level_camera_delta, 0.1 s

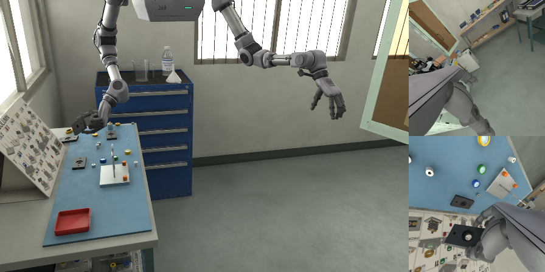R -500 529 1257, -90 21 -38, 41 72 -56, 29, tips 16 15 124, 23 73 126, 5 45 63, -12 43 56, -28 40 51. L 503 436 1246, 0 100 0, -49 0 87, 96, tips 15 12 123, 26 -105 124, 5 -106 125, -16 -106 122, -40 -102 103. Base. Camera 703, 1 41 91, 100 -3 0

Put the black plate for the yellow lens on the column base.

R506493498490512488485t504530493i497471490m500500500r500500500l500500500 L500500500
